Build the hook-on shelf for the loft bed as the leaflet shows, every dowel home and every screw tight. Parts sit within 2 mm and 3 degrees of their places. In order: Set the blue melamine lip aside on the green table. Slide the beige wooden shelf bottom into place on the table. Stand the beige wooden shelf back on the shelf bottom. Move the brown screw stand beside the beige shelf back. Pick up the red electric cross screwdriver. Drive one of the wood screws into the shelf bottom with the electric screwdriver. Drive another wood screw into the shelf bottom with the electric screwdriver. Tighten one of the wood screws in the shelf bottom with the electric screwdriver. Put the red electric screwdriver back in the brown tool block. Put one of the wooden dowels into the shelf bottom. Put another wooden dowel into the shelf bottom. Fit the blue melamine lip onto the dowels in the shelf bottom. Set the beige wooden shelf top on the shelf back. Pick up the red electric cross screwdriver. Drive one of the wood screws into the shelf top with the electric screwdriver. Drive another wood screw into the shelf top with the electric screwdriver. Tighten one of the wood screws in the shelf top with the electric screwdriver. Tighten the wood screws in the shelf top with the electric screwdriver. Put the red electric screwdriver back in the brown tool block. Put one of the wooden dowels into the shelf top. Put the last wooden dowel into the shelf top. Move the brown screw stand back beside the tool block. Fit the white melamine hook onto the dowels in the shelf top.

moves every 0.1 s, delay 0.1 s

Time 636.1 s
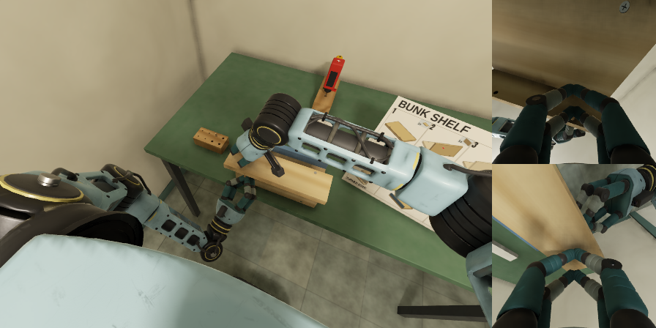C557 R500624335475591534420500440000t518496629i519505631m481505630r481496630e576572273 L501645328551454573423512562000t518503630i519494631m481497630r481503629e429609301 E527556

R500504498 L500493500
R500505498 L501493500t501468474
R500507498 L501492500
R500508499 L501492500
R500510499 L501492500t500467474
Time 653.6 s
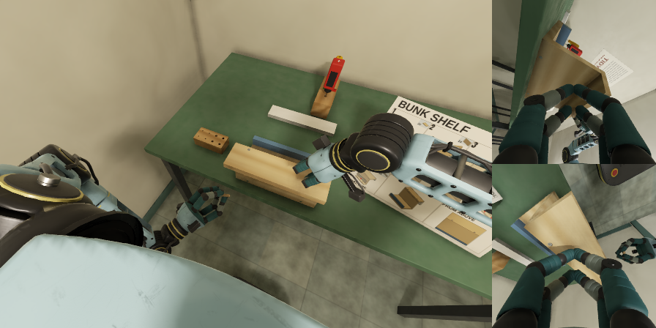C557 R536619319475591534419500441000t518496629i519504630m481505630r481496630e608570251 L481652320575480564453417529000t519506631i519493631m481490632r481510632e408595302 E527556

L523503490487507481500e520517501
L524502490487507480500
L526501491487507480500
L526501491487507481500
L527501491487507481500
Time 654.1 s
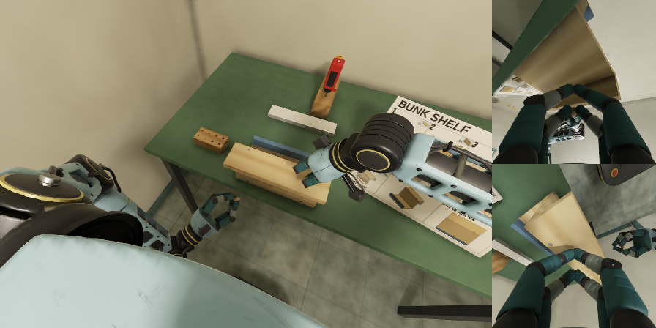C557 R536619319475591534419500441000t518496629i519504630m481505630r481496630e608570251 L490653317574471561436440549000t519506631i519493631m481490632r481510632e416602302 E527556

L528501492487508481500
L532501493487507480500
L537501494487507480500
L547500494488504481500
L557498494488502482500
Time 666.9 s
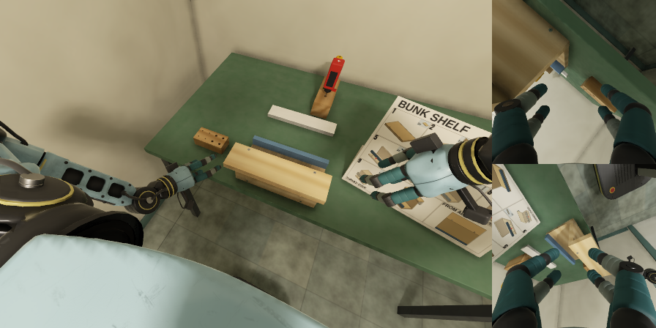C557 R565598302475591534419500441040t519472631i519528631m481528631r481472631e622560221 L467651347557542571427565520076t519546632i519454631m481454631r481546631e392567300 E527556

L493497523477491501500i500499500m500499500r500501500
L495497523477490501500m500499500
L496496523477490501500
L497497523477489502500
L499497522478488502500t500501500i500499500m500499500r500501500
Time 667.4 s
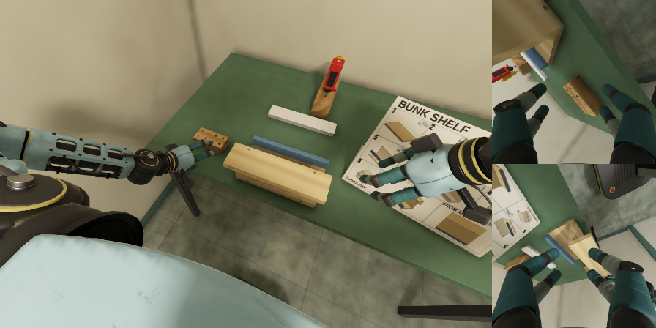C557 R565598302475591534419500441040t519472631i519528631m481528631r481472631e622560221 L464651357547565560425565488078t519547632i519453631m481453631r481547632e390562298 E527556

L500498521478487503500
L500499520478487503500
L501499520478487504500
L502499519479487504500
L503498519480486505500
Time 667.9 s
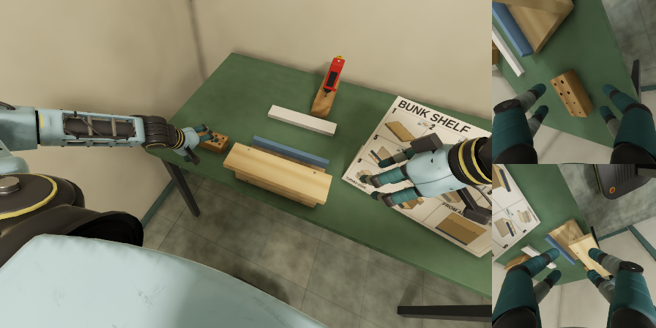C557 R565598302475591534419500441040t519472631i519528631m481528631r481472631e622560221 L463651366534583544428553456080t519548632i519452631m481452631r481548632e393563302 E527556

L504498519480485506500e523506526
L505497520481484507500
L505497521482484507500
L505497521482484508500
L505498521483483509500
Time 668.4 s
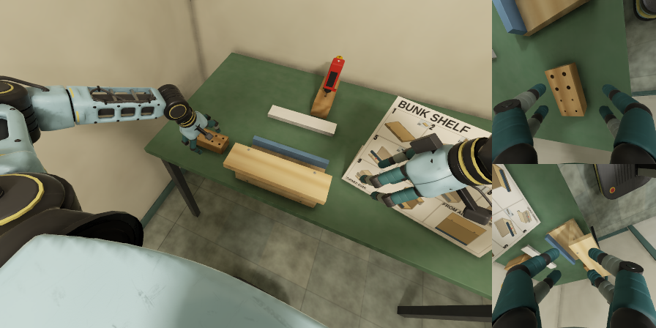C557 R565598302475591534419500441040t519472631i519528631m481528631r481472631e622560221 L464651375518595525437531429080t519548632i519452631m481452631r481548632e402566312 E527556

L506498521483483509500
L506498521484484509500
L505498518486486508500
L503499515489489507500
L502499509494493505500
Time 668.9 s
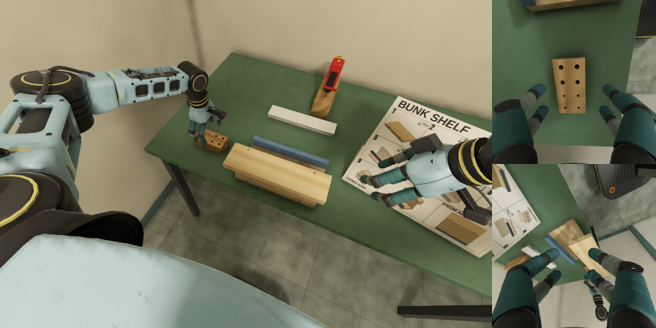C557 R565598301475591534419500441040t519472631i519528631m481528631r481472631e622560220 L466651384502600502454503411080t519548632i519452631m481452631r481548632e422570324 E527556

hold
L500499500500499501500
hold
hold
hold
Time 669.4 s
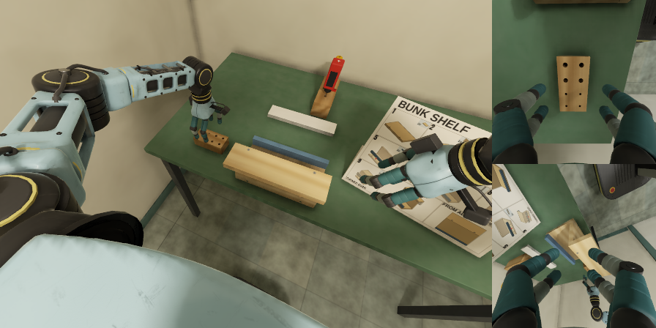C557 R565598301475591534419500441040t519472631i519528631m481528631r481472631e622560220 L466651385500600500457500410080t519548632i519452631m481452631r481548632e425570326 E527556

L500505499
L501512499
L501519499
L501522499
L500523498
L499521498
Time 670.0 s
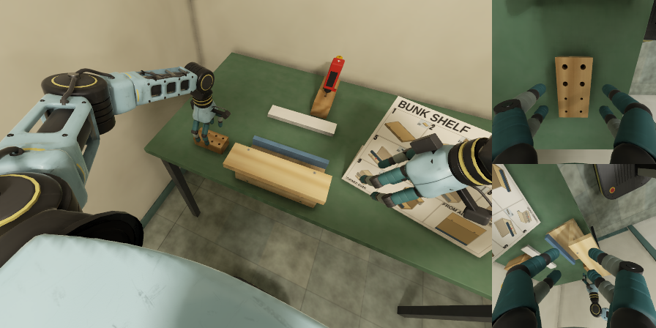C557 R565598301475591534419500441040t519472631i519528631m481528631r481472631e622560220 L466657385500600499457499410080t519548632i519452631m481452631r481548632e428574326 E527556

L499519498
L499516499
L499513499
L499510499
L500506499
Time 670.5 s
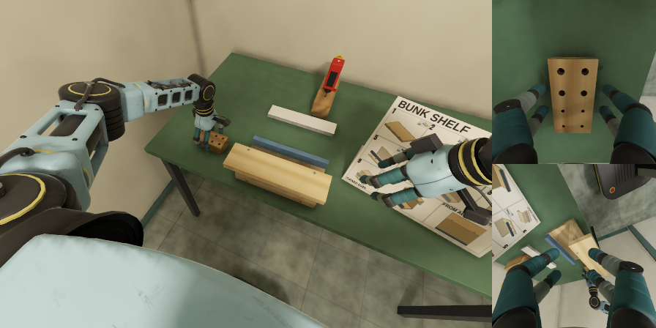C557 R565598301475591534419500441040t519472631i519528631m481528631r481472631e622560220 L466664385500600499457499410080t519548632i519452631m481452631r481548632e430577325 E527556

hold
L500500499
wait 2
Lt500497500i500504500m500504500r500496500
hold
Lm500504500
Lt500497500i500504500m500504500r500496500
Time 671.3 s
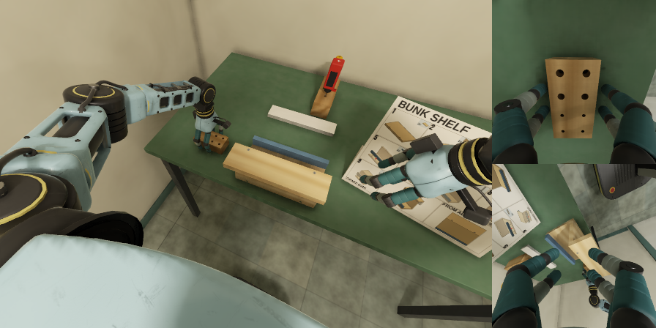C557 R565598301475591534419500441040t519472631i519528631m481528631r481472631e622560220 L466666385500600500457500410075t519546632i519454631m481454631r481546632e431578325 E527556

Li500504500m500504500r500496500
Lt500497500i500504500m500504500r500496500
Lt500497500i500504500m500504500r500496500
Lt500497500i500504500m500504500r500496500
Lt500496500i500504500m500505500r500496500
Li500505500m500505500r500496500
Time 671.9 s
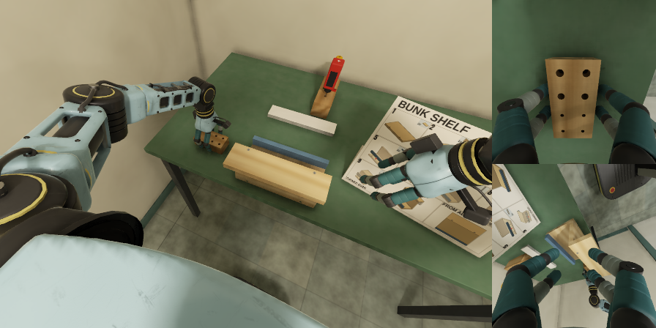C557 R565598301475591534419500441040t519472631i519528631m481528631r481472631e622560220 L466666385500600500457500410064t519541632i519461631m481461631r481539632e431578325 E527556

Lt500496500m500500499r500495500
Lt500496500i500500499m500499500r500495500
Lt500496500r500500499
Lt500496499i500508499m500508500r500493499
Lt500484496i500528494m500527494r500475494
Lt500473492i500543485m500542485r500459485
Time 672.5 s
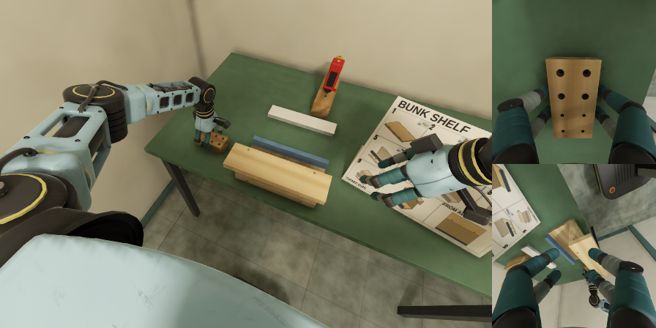C557 R565598301475591534419500441040t519472631i519528631m481528631r481472631e622560220 L466666385500600500457500410054t519535631i519464631m481464631r481535631e431578325 E527556

Lt500470490i500547481m500546482r500455481
Lm500545482
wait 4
L500498498
hold
hold
L500498499
hold
hold
L501490498
L501482498e494489502
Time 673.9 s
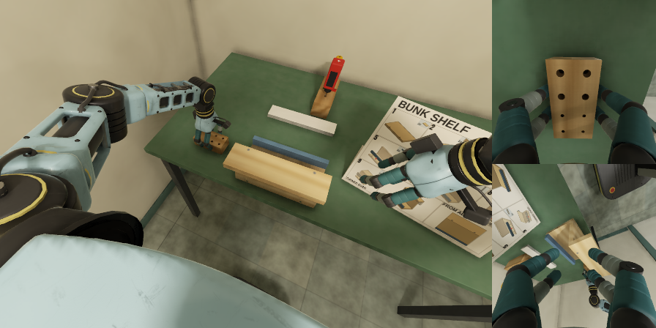C557 R565598301475591534419500441040t519472631i519528631m481528631r481472631e622560220 L466666385500600500457500410053t519534630i519465631m481465631r481534631e431578325 E527556

L500469498
L498460498500499500500
L493452497500497500500
L488449496500494500500
L477446493500491500500
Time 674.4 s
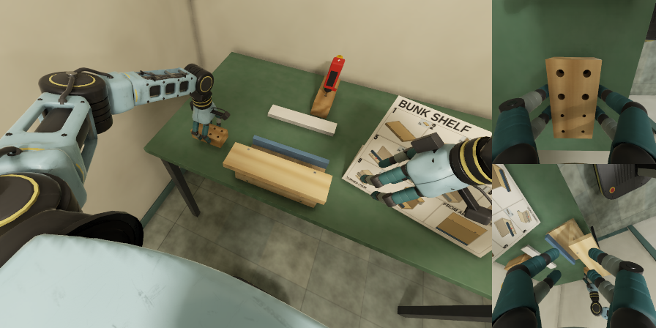C557 R565598301475591534419500441040t519472631i519528631m481528631r481472631e622560220 L465652384500600500458500409053t519534630i519465631m481465631r481534631e422569325 E527556

L468445490499487500500
L459445488499485500500
L456447487499483500500
L453449486499482500500
L452450485499481500500
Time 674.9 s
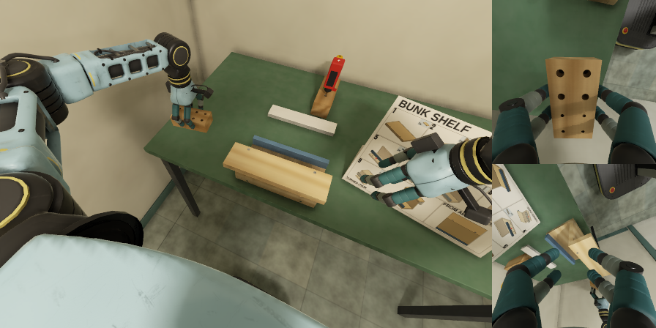C557 R565598301475591534419500441040t519472631i519528631m481528631r481472631e622560220 L453632381500600500474500403053t519534630i519465631m481465631r481534631e410562319 E527556

L450452484499480500500
L449453484500479500500
L447457483499478500500
L445460484499478500500
L443465483499477501500
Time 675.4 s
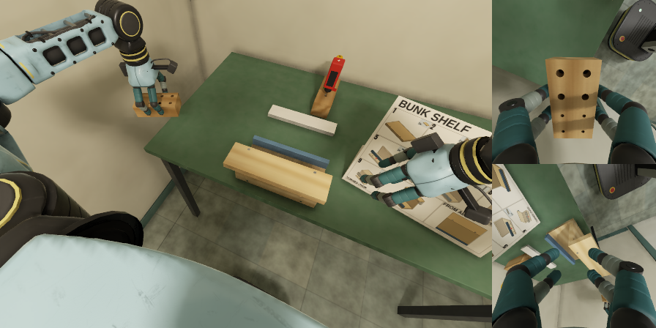C557 R565598301475591534419500441040t519472631i519528631m481528631r481472631e622560221 L432612375501600501503501400053t519534630i519465631m481465631r481534631e396557307 E527556

L442468483499476501500
L441471483499476501500
L441472483500476500500
L441473483500476500500
L442474483500476501500
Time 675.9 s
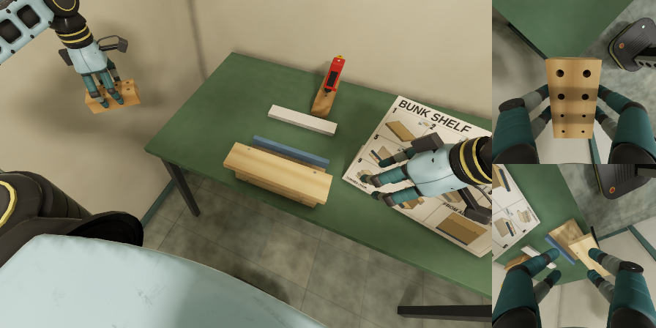C557 R565598301475591534419500441040t519472631i519528631m481528631r481472631e622560221 L408599369501600500536500407053t519534630i519465631m481465631r481534631e389554295 E527556

L448477484499479501500
L458482487499483501500
L474488491
L487493495500495501500
hold
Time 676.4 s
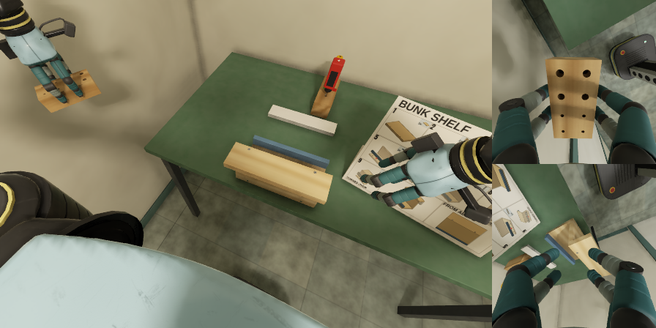C557 R565598302475591534419500441040t519472631i519528631m481528631r481472631e622560221 L389591364501600500560499420053t519534630i519465631m481465631r481534631e386553289 E527556

hold
hold
Lt500472492m500545481
B503500495
B507499487
B513499478
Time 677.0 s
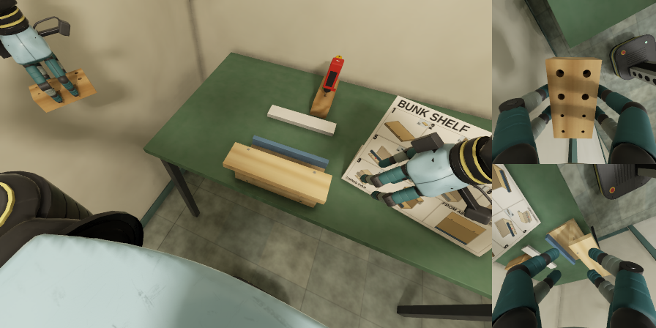C557 R566597302476591534419501441040t519472631i519528631m481528631r481472631e623560221 L388591364500600500561500421053t519534630i519465631m481465631r481534631e387553290 E527556

B518498469
B524497459
B528496450
B533496443
B537495436
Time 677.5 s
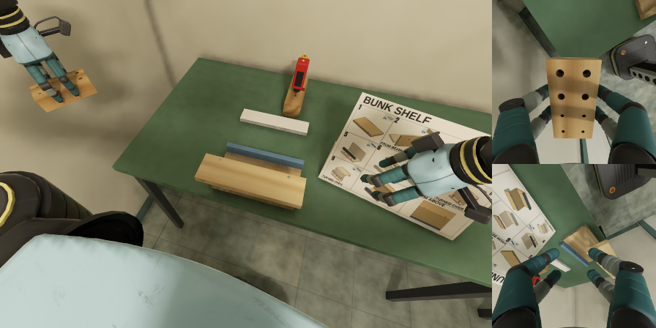C557 R566598302476591534419500441040t519472631i519528631m481528631r481472631e622560222 L388591364500600500561500421053t519534630i519465631m481465631r481534631e384553286 E527556

B540494430
B543493424
B546493420
B548492416
B549492414
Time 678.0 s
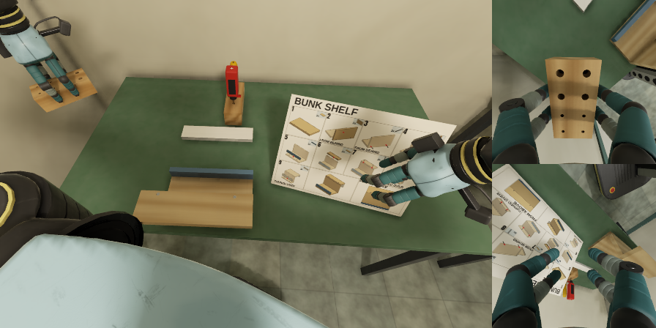C557 R566598302475591534419500441040t519472631i519528631m481528631r481472631e621560222 L388591363500600500561500421053t519534630i519465631m481465631r481534631e383553284 E527556

B550492413
B550492413
B549492414
B548492416
B546492419
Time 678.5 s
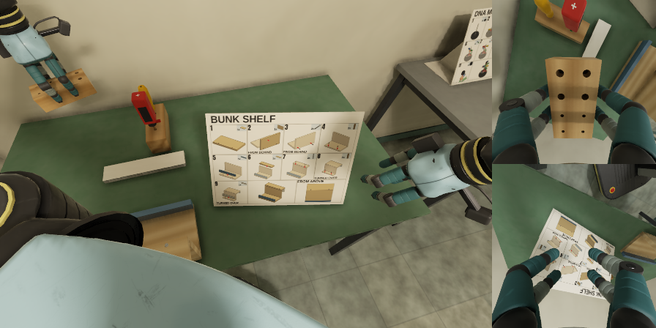C557 R565598301475591534419500441040t519472631i519528631m481528631r481472631e621560222 L387591363500600499561500421052t519534630i519465631m481465631r481534631e383553283 E527556

B544493423
B541494428
B538495434
B534495441
B529496448
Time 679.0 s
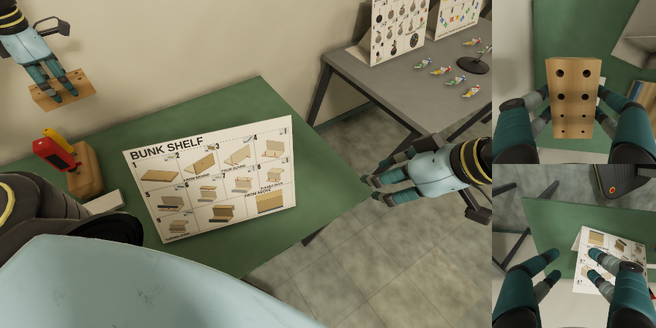C557 R565598301475591534419500441040t519472631i519528631m481528631r481472631e621560221 L387591363500600499561500421052t519534630i519465631m481465631r481534631e383553284 E527556

B525497456
B520498465
B515498475
B509499485
hold
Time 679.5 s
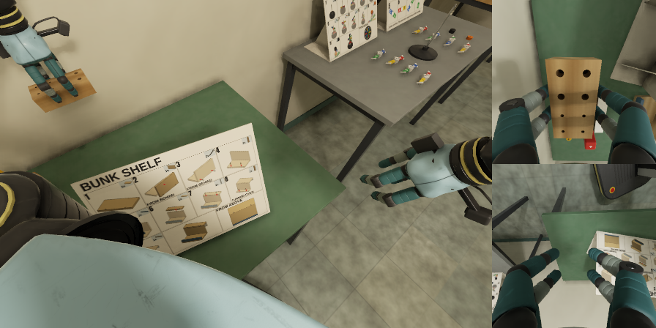C557 R565598301475591534419500441040t519472631i519528631m481528631r481472631e621560220 L387591363500600499561500421052t519534630i519465631m481465631r481534631e384553287 E527556

hold
hold
hold
hold
hold
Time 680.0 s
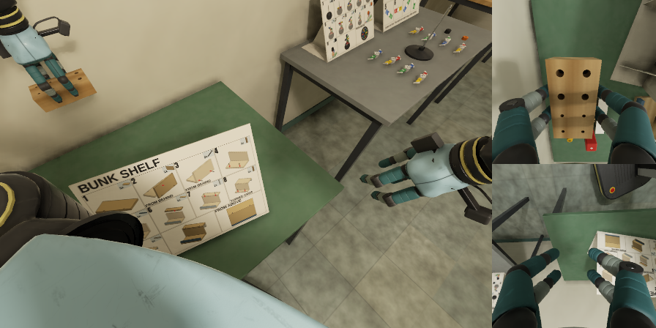C557 R565598302476591534419501441040t519472631i519528631m481528631r481472631e623560221 L387591363500600500561500421052t519534630i519465631m481465631r481534631e386553289 E527556

hold
hold
L500500498
L498510499
L495522501
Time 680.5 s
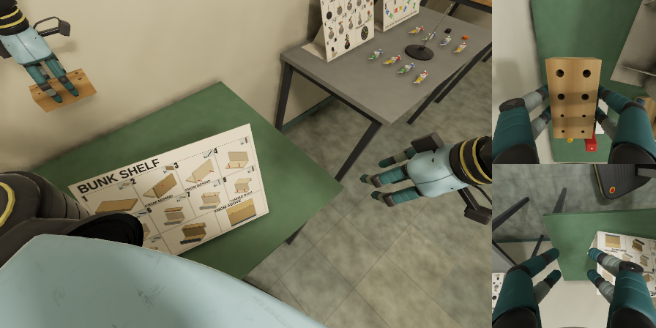C557 R565598302475591534419500441040t519472631i519528631m481528631r481472631e622560221 L387592364500600500561500421052t519534630i519465631m481465631r481534631e386553289 E527556

L490538502
L487549503
L485557503
L485559503
L485560503
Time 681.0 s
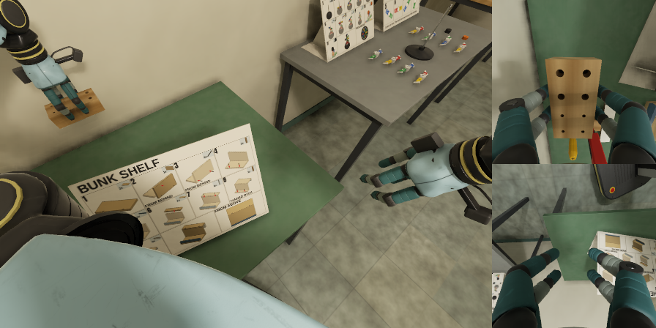C557 R565598302475591534419500441040t519472631i519528631m481528631r481472631e622560221 L382612365500600499561499421052t519534630i519465631m481465631r481534631e386554289 E527556

L484559502
L483559502
L484557501
L486555502501500501500
L488552503
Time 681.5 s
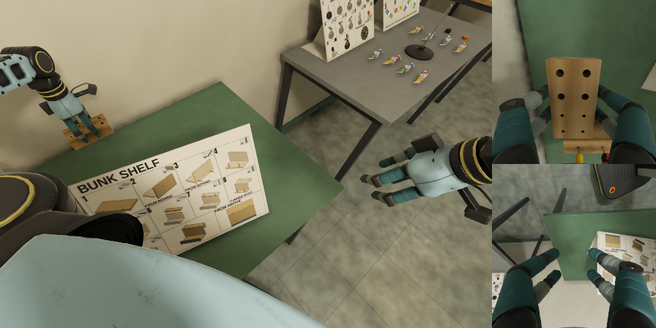C557 R565598302475591534419500441040t519472631i519528631m481528631r481472631e622560221 L375637367500600499561499421052t519534630i519465631m481465631r481534631e389557296 E527556

L490547503
L492543503
L494539503
L496535503
L497529503
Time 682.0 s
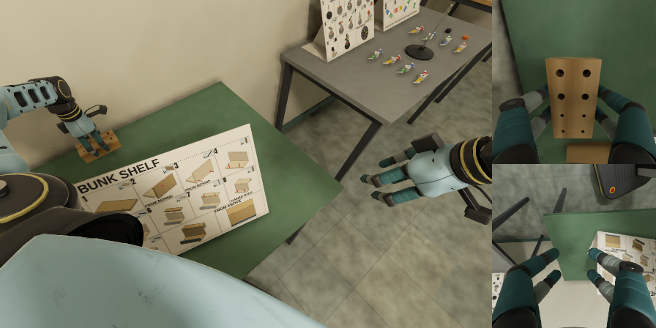C557 R565598301475591534419500441040t519472631i519528631m481528631r481472631e622560220 L372655369500600499561499421052t519534630i519465631m481465631r481534631e395563304 E527556

L498522502
L499513501
hold
hold
hold
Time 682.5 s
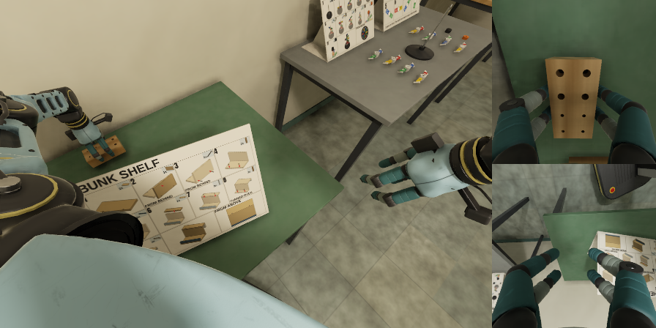C557 R565598301475591534419500441040t519472631i519528631m481528631r481472631e622560220 L371663370500600500561500421052t519534630i519465631m481465631r481534631e401570309 E527556

hold
L500500499
L500502499
L501505499
L501507499
L501507499
L500505498
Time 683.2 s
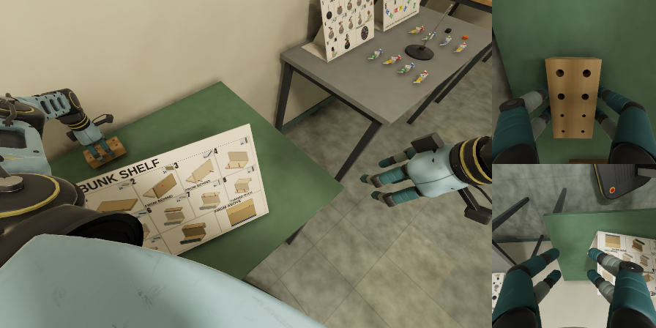C557 R565598301475591534419500441040t519472631i519528631m481528631r481472631e622560221 L371664370500600500561500421052t519534630i519465631m481465631r481534631e402572310 E527556

hold
hold
hold
hold
L501501499t500486498i500525494m500524494r500476494
Lt500499500i500499500m500499500r500499500
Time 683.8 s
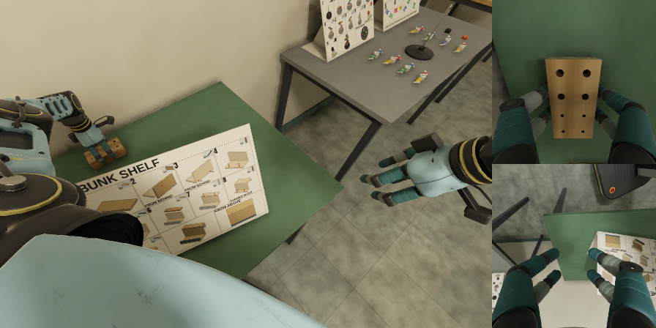C557 R565598302475591534419500441040t519472631i519528631m481528631r481472631e622560221 L371666370500600500561500421052t519534630i519465631m481465631r481534631e403574311 E527556

Lt500502500i500498500m500498500r500502500
Lt500504500i500496500m500496500r500504500
L500501499t500510500i500491500m500491500r500511500
Lt500515500i500486500m500486500r500515500
Lt500511500i500490500m500490500r500511500
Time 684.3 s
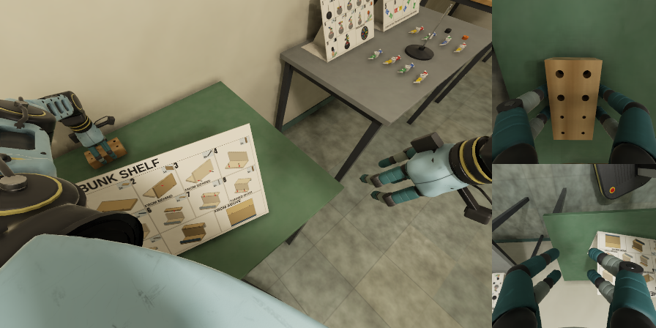C557 R565598302475591534419500441040t519472631i519528631m481528631r481472631e622560221 L371666370500600500561500421063t519539631i519460631m481460631r481539631e404575311 E527556

L501498498t500505500i500496500m500496500
Lr500501500
hold
hold
hold
L501490499
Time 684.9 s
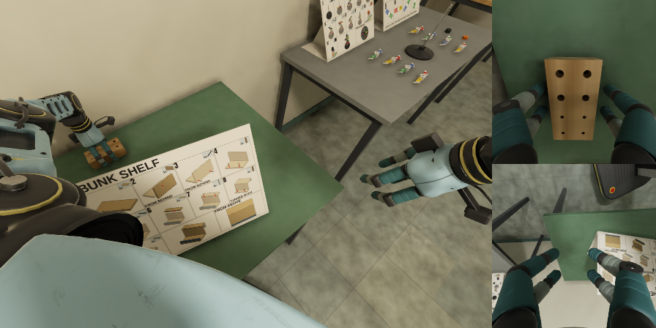C557 R565598302475591534419500441040t519472631i519528631m481528631r481472631e622560221 L371666370500600500561500421083t519550631i519451631m481451631r481549631e404575311 E527556

L501481499
L500468499
L501460498
L502452496500502500500
L504447493500504500500
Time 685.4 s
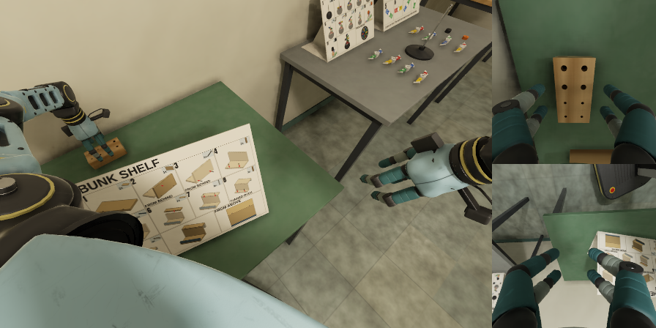C557 R565598301475591534419500441040t519472631i519528631m481528631r481472631e622560221 L371656370499600500561500421083t519550631i519451631m481451631r481549631e398567308 E527556

L506442489500507499500
L508439485500509499500
Re499500501 L510438483500512499500e480485464
L511437483499513499500i500499500m500499500r500501500
L512437483499513499500
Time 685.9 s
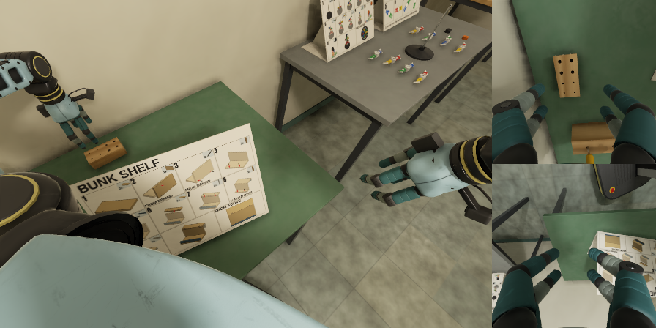C557 R565597302475591534419500441040t519472631i519528631m481528631r481472631e622559221 L374632366499600501551501414082t519549631i519451631m481451631r481549631e388556294 E527556

L513437483499513499500
L513438482499513499500e492496480
L512439482499513499500t500501500
L509447484499511499500
L507458488499509499500
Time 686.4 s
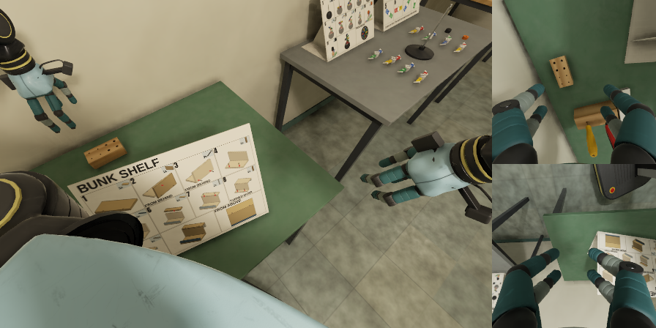C557 R565598302475591534419500441040t519472631i519528631m481528631r481472631e622559221 L379606359500600501534501406084t519550631i519450631m481450631r481550631e383553283 E527556

L504474493499506500500
L503487496
hold
hold
hold
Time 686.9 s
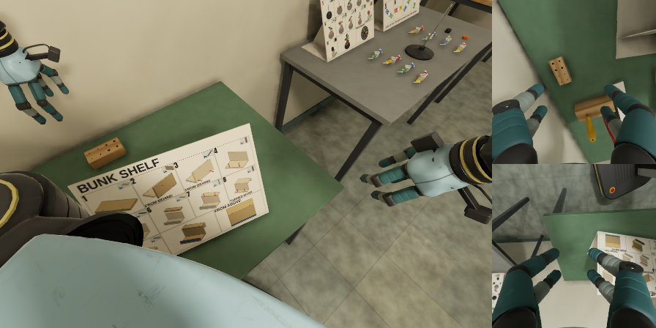C557 R565598302475591534419500441040t519472631i519528631m481528631r481472631e622559221 L380598357500600500528500404084t519550631i519450631m481450631r481550631e383553281 E527556

hold
hold
L501499499
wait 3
L501499498 B499500501
B495498509
B487495523
L500499497 B478492541
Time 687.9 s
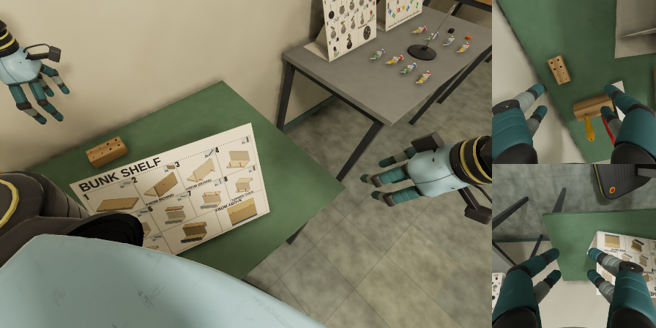C557 R565598301475591534419500441040t519472631i519528631m481528631r481472631e622559219 L380598356500600500528500404084t519550631i519450631m481450631r481550631e383553281 E527556

B469488555
B463485566
B460484571
B460484573
B462485569
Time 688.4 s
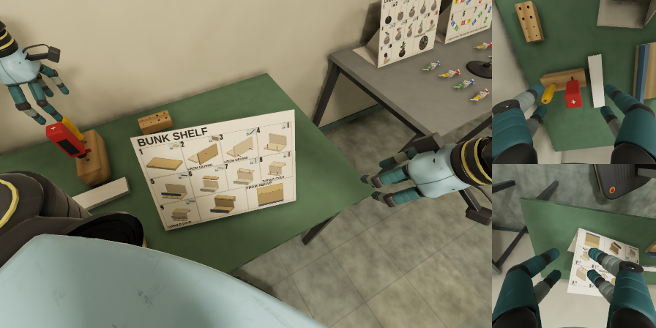C557 R565597301476591534419501441040t519472631i519528631m481528631r481472631e623559220 L380598357500600500528500404084t519550631i519450631m481450631r481550631e385553286 E527556

B467487560
B474490547
B482493531
B492497515
hold
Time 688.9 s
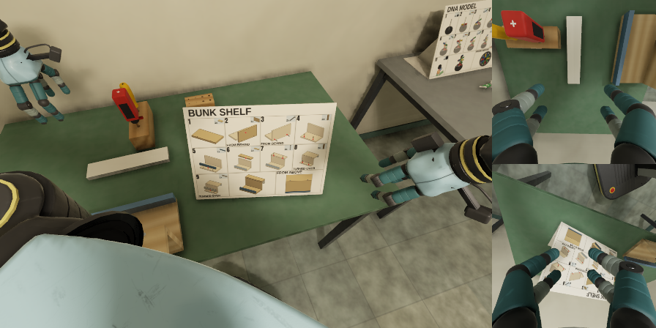C557 R565597302476591534419501441040t519472631i519528631m481528631r481472631e623559222 L381598357500600500528500404084t519550631i519450631m481450631r481550631e384553283 E527556

hold
hold
hold
hold
hold
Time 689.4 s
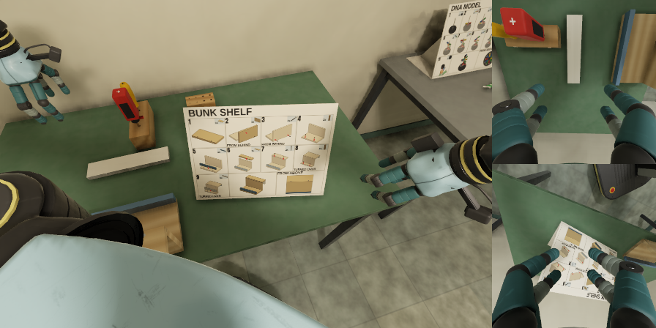C557 R565598301475591534419500441040t519472631i519528631m481528631r481472631e622559221 L380598357500600500528500404084t519550631i519450631m481450631r481550631e383553281 E527556

hold
hold
hold
hold
hold
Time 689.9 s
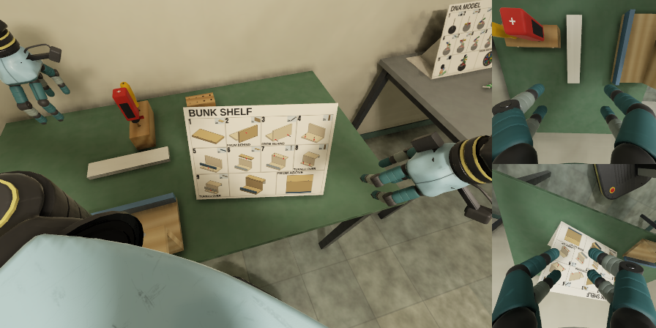C557 R565598302475591534419500441040t519472631i519528631m481528631r481472631e622559221 L380598357500600500528500404084t519550631i519450631m481450631r481550631e383553281 E527556

L500510497
L499523497
L499541497
L499552497
L499560496
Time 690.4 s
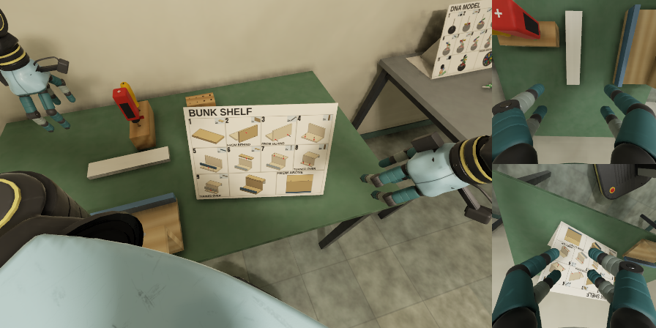C557 R565598302475591534419500441040t519472631i519528631m481528631r481472631e622559221 L380609356500600499528500404084t519550631i519450631m481450631r481550631e383553280 E527556

L498562495
L498560496
L499557497
L499552500
L500549502
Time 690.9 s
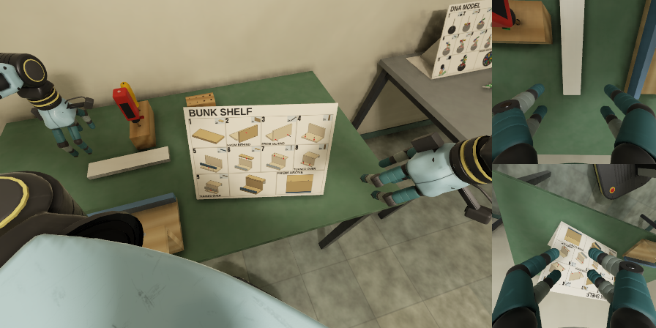C557 R565598302475591534419500441040t519472631i519528631m481528631r481472631e622559221 L379632356500600499528499404084t519550631i519450631m481450631r481550631e383554282 E527556

L502546503
L504543503
L504536502
L504528502
L503517501
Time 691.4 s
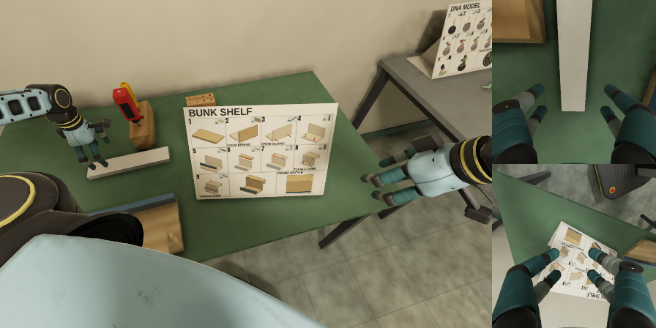C557 R565598302475591534419500441040t519472631i519528631m481528631r481472631e622559221 L380651357500600499528499404084t519550631i519450631m481450631r481550631e386557291 E527556

hold
hold
hold
hold
L500507499
L499514498500501500500
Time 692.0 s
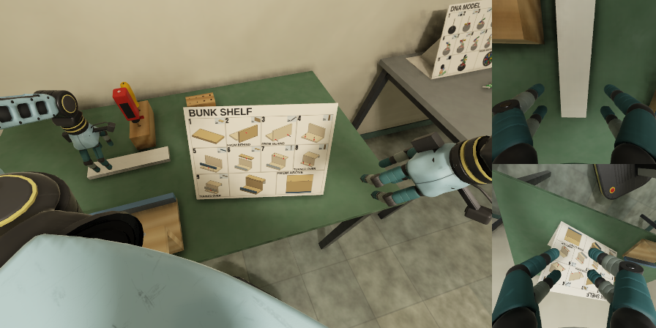C557 R565598302475591534419500441040t519472631i519528631m481528631r481472631e622559221 L381654358500600500528500404084t519550631i519450631m481450631r481550631e388558294 E527556

L499523498
L499526498
L500527498
L501524498501500500500
L501519498
